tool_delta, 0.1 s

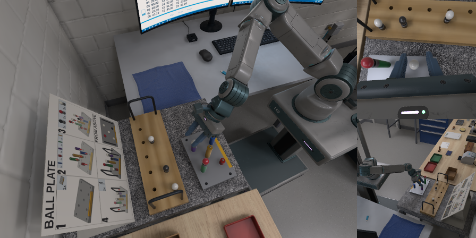R 39 623 307, -53 80 -27, -46 0 89, 38. Camera 1643, -1 85 53, 100 2 0

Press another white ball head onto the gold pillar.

R529523511496500506500
